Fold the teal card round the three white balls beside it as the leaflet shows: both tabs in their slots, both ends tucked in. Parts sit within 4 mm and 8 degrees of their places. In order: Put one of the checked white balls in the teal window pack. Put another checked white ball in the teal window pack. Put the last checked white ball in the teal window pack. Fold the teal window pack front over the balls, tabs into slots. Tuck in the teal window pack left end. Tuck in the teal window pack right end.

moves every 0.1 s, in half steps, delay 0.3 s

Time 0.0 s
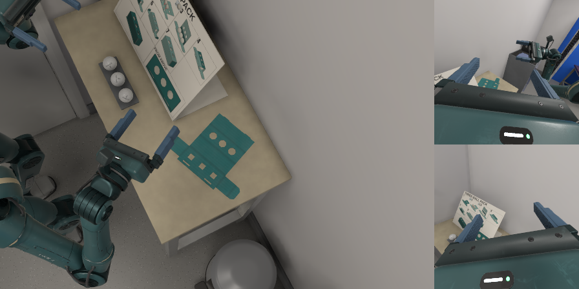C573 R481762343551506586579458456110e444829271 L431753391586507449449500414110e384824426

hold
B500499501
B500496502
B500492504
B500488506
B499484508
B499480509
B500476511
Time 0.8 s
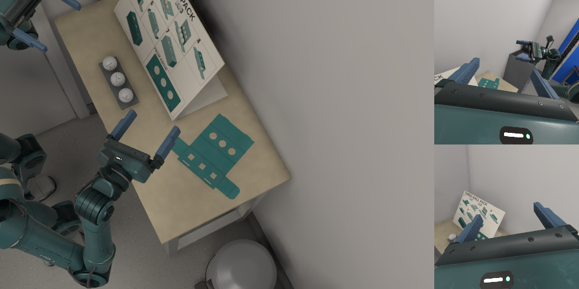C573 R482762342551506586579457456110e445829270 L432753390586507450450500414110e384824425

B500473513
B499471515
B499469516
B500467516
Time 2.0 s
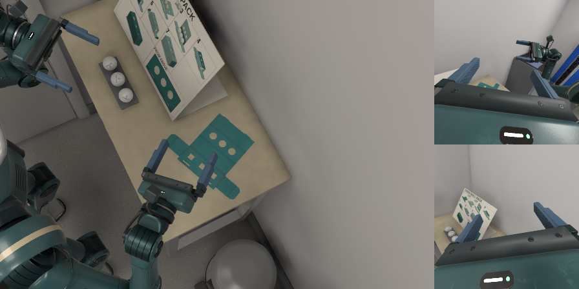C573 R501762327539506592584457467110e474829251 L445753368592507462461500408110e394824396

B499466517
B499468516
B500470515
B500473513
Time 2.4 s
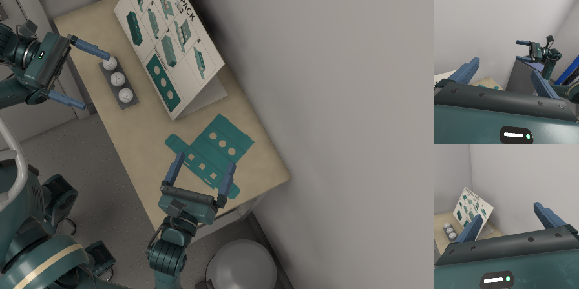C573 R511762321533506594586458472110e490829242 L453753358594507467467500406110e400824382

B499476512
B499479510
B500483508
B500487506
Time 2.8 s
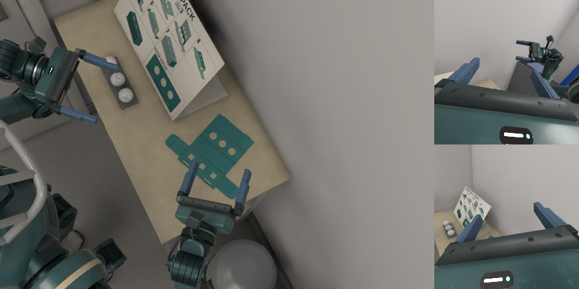C573 R519762317529506595587458476110e500829238 L459753352596507471471500404110e405824374

B500490505
B500494503
hold
hold
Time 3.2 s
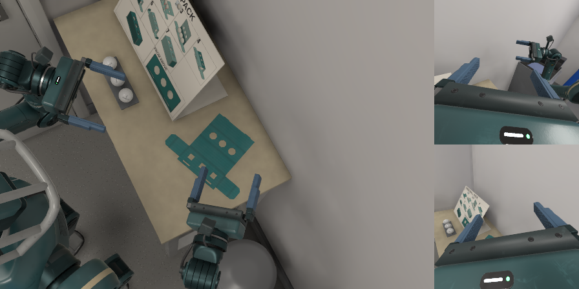C573 R523762315527506596588458478110e505829236 L462753348596507474474500404110e407824370

hold
hold
hold
R497524508490490501492 L496516516503502506497
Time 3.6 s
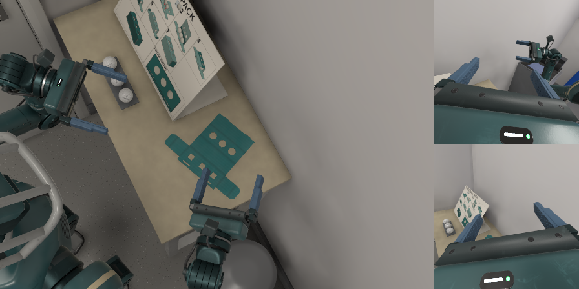C573 R523762315527506596588457478110e506829236 L462753348596507474474500403110e407824369

R494550517478480504484 L491532533505502512494
R494566523474478504500 L488544543505502516500
R494576525474478502488 L486550547503502516497
R493588529474478502500 L485556554505502516500e458522506
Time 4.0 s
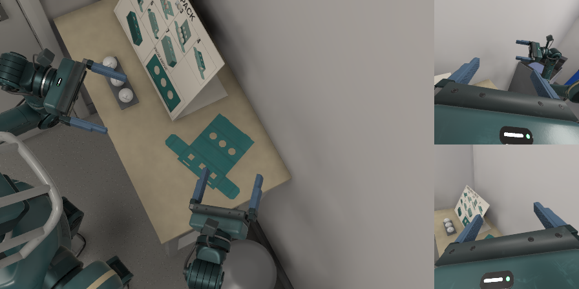C573 R523764315524509597589457482107e506829235 L462754349596508474473501404107e406825370

R493596529474478504492 L484562560505502516497e456522502
R493602529474478504500 L484568564505502516500e433522510
R493606531474476504492 L482574568505502516497e415520516
R493610529474476504500 L478578570505502516500
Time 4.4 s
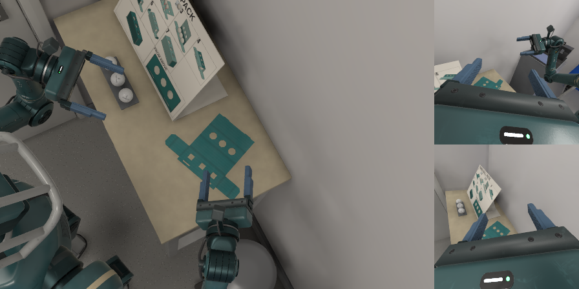C573 R521783322505530595591459508082e504830231 L458766361594522472472501404098e395830372

R492610527474478502492e493508509 L479580572503502516497
R494610525474478502500e496508516 L481582572505504516500
R494608525474478504492 L481584572505502516496
R494606523474478504500 L478586570505502516500
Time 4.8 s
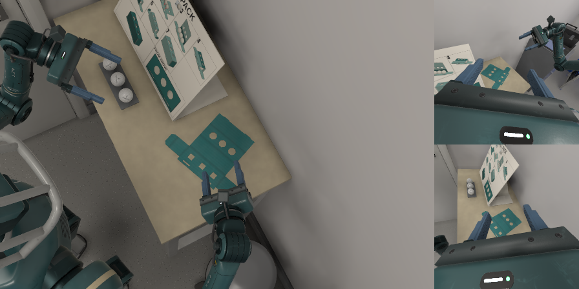C573 R520806328488548587588465531066e502832231 L454782376590533472470502405092e379834374

R494600521474478502492 L478584570505502516497e464504499
R496594518474478502500 L480586568505502516500e472500501
R495586515474478502492 L482586568505502516497e474498502
R495578513474478502500 L482584566505502516500e476494506
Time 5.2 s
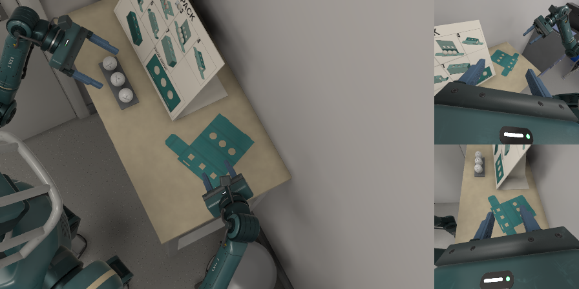C573 R518830334473563573582476552050e503832236 L449801391585544471467502406085e370836373

R497570510474480502492 L480580562505502516497e481492510
R497562508474478504500 L481578558506502518500e485490511
R496552504476480504500 L483574554506500518497e489488513
R498528502486488501500 L484566548505502516500e493488513
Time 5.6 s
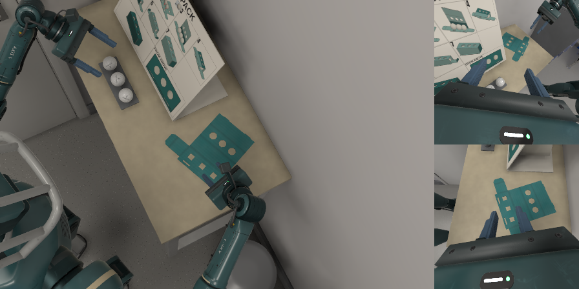C573 R517848337461574554572489568034e506831245 L445819406579555471465501406079e365835374

R500508500 L484562546505502516497e497488514
L486558542505502516500e499486514
L488554539507502515497e501486514
R500500500 L489548533507502515500
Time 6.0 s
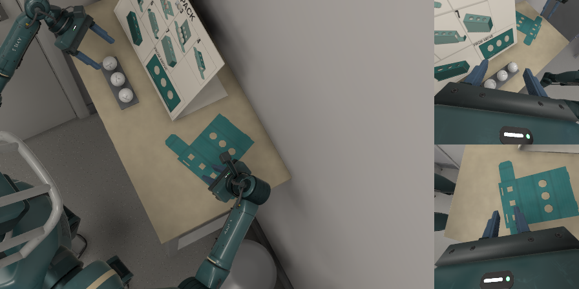C573 R517857338453580538564500577030e507829252 L441834417571564472463500407073e364832377

L490540527505502514500
L494524517503500510500
L497508506
hold
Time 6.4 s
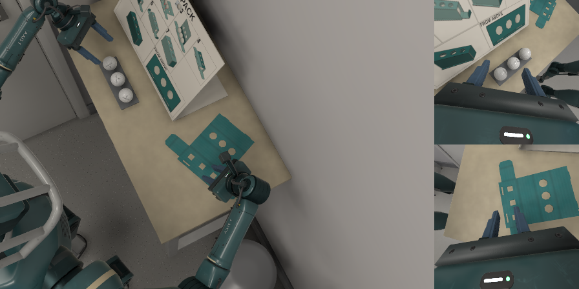C573 R517857338454580539564500577030e507829252 L439844424564572474462500408070e364830380

hold
hold
hold
hold
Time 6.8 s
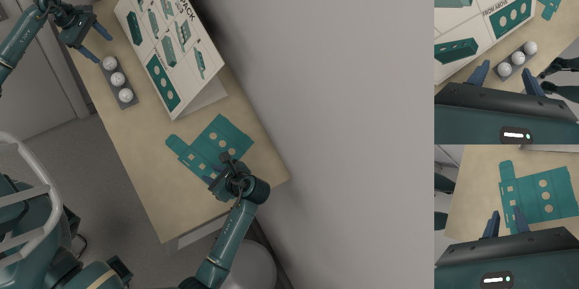C573 R517857338454580539564500577030e507829252 L438848426561575475462500408070e364829381

R485512509
R472526521 L500504500500500500497
R464538525 L500526500
R466542523500502500500 L502550498
R473544517 L507564493
R485540509 L511568491500500500495e508520481
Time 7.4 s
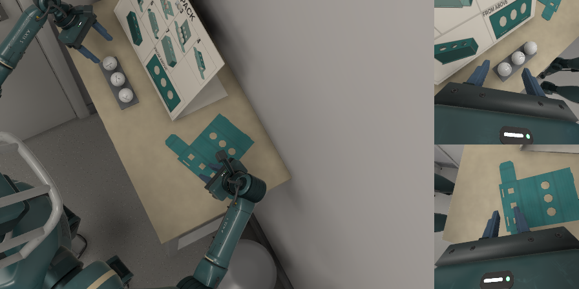C573 R514859340454580539564500577030e506830253 L438848426561575475462500408067e364829381

R494532505 L515560491e514518483
R498520502 L519546492500500500475
R500512500 L514524495
R500510500 L504508498
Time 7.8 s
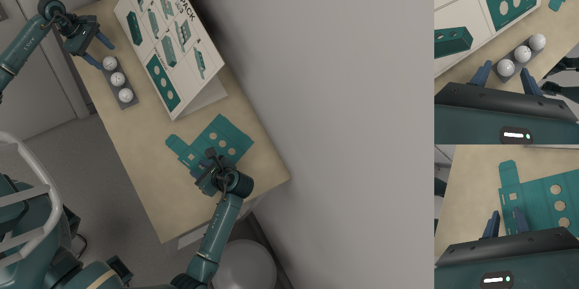C573 R508869344454580539564500576030e502834255 L440862425561575474461499408062e365833377

hold
R500512498498500500490 L500498500
L502482498500502500500
R496510498498502500500 L505464491500506500494
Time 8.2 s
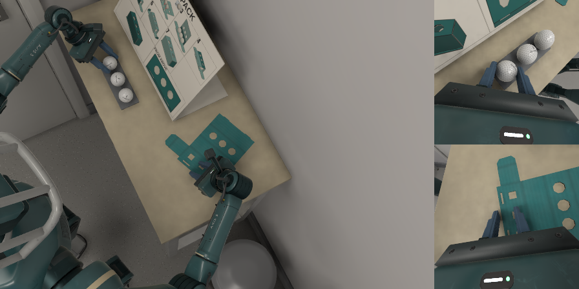C573 R508871344454580540565499576030e501834255 L442867424561575474461500408041e367833376

R482508496498510500500 L512454481500508498500
R463504493498520500500e473524468 L519452470500508498500
R443502487498524500496e464530457 L526454455500506500500
R430502484498524500500e461530453 L533456445500506500500
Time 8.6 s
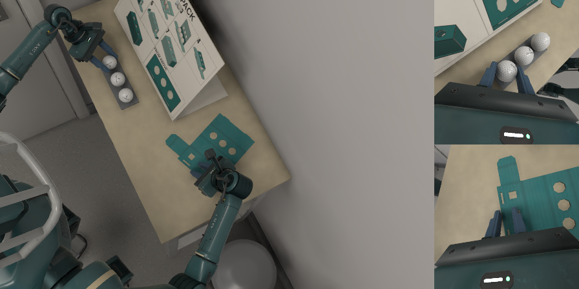C573 R508871345455580540566500575023e501835253 L443862422560575473459500409041e366833377

R430502484500524500500e462528455 L540464432498508498500
R434502486500524500500e460524462 L547468421498508498500
R445504489500524500500 L550476415498506500500e528518475
R459504494500522500510 L552480413500506500500e532518473
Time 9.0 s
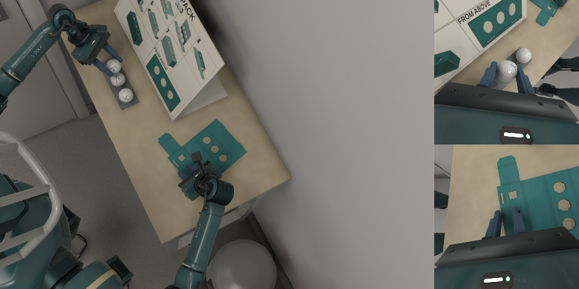C573 R496871342463580547578500562023e493841244 L449852412559575470455500411041e368834375

R478504496500514502507 L554486411500508498500e532518473
R492502499 L554488411500508498500e532516473
R496492500 L552492409498506498500e533514471
R500478500 L552496409498506500500e535514471
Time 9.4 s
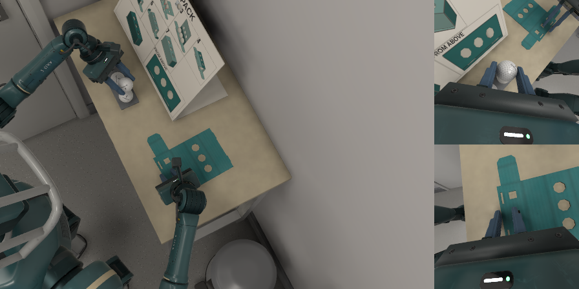C573 R486871340471580553588499548027e486844238 L460847394558575467450500413041e375838370

R516458495500500500500 L552502411500506500500e537512468
R533446485500502500503 L554504411500508498500e537510468
R552450473502502500500 L550506413500508498500e535510467
R565460464502502502514 L546508417500506500500e535508467
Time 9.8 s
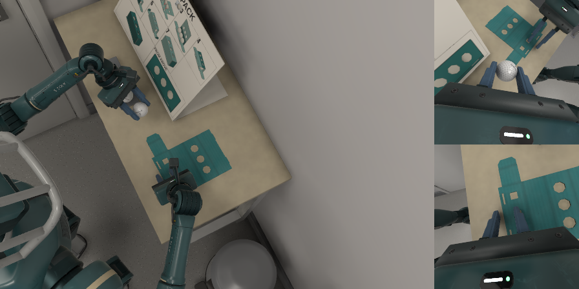C573 R485869340471580553588500548030e487844239 L470846377556574464446500416041e380840365

R576470459502504502500 L545512421498506500500e531506467
R582478456502504502519 L541514428498506498500e529504469
R582484454502504502500 L536518436500506498500e525504471
R580486456502504502519 L533518443500506498500e522502474
